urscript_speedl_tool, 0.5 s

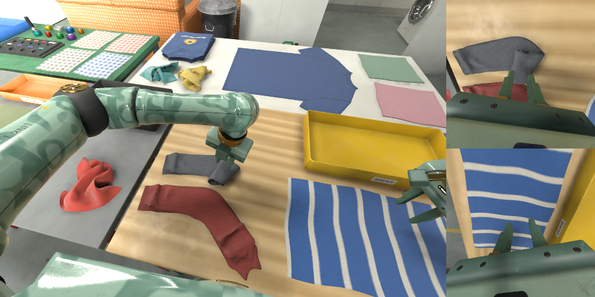R 421 425 157, 0 100 0, -14 0 99, 33. L 2 470 319, -13 99 8, 88 15 -45, 26. Base. Head 10 52. Camera 1406, 0 79 62, 100 0 0

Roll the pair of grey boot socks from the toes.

speedl(in_tool([0.000, 0.000, 0.000, 0.00, 0.00, 0.00]), a=5) # right
rq_move(179) # right
speedl(in_tool([0.001, 0.018, -0.004, 0.17, 0.01, 0.01]), a=5) # left
rq_move(195) # left
set_base([0.000, 0.000, 0.000])
set_head([0.00, 0.00])
